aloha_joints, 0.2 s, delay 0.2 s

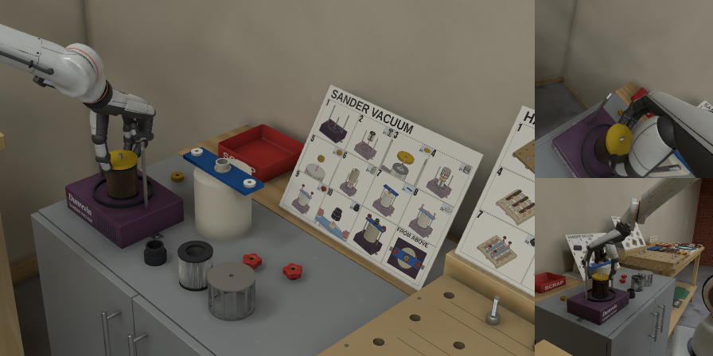R joints 34 -7 126 28 43 -77, 501 -173 153, 0 0 -100, 100 9 0, 64, tips 21 22 177, 33 107 178, 9 109 178, -14 57 88, -30 57 79. Torso joints 435. Base. Camera -686 -1413 1114, 70 50 -51, 59 -81 1
[0.588, -0.121, 2.203, 0.482, 0.753, -1.338, 0.47, 0.021, 0.022, 0.177, 0.033, 0.107, 0.178, 0.009, 0.109, 0.178, -0.014, 0.057, 0.088, -0.030, 0.057, 0.079, 0.435, 0.000, 0.000, 0.000]

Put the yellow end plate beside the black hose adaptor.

[0.633, -0.190, 2.083, 0.314, 0.945, -1.252, 0.37, 0.022, 0.032, 0.176, 0.033, 0.102, 0.177, 0.009, 0.103, 0.176, -0.014, 0.058, 0.083, -0.030, 0.058, 0.075, 0.435, 0.000, 0.000, 0.000]
